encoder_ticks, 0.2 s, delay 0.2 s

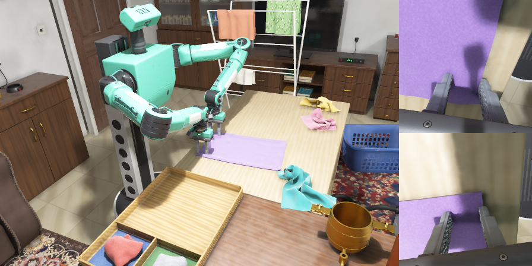R joints 90 29 -113 123 -104 71 1, 417 -80 800, 0 0 -100, -100 -9 -1, 38. L joints 96 29 -120 126 77 -65 13, 402 99 801, 0 1 -100, -100 -9 0, 37. Torso joints 586. Base. Camera 1065 -1219 1668, -43 75 -51, 88 46 -7
3069,2379,760,3443,867,2851,2058,38,3139,2381,678,3481,2927,1307,2198,37,586,0,0,2048

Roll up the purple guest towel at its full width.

3063,2377,757,3440,860,2849,2059,38,3131,2380,674,3478,2917,1310,2200,37,586,0,0,2048
